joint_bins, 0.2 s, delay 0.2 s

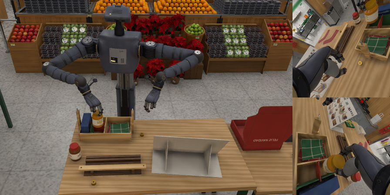R joints 67 44 -78 112 68 -55 8, 485 -66 216, 0 0 -100, 50 86 0, 45, tips 16 16 125, 24 78 126, 6 75 125, -10 43 56, -22 42 51. L joints 82 87 -100 136 56 -46 36, 402 272 228, 0 0 -100, -90 43 0, 26, tips 15 -26 125, 24 -67 126, 6 -67 126, -10 -40 66, -21 -39 60. Torso joints 849. Base. Camera 1760 414 1231, -82 -10 -56, -14 99 2

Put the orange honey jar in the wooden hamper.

121 129 127 120 132 135 120 79 128 128 128 128 128 128 128 128 128 128 128 128 128 128 128 128 128 128 128 128 128 128 68 128 128 128 128 128 128 128 128 128 128 128 128 128 128 128 128 128 128 128
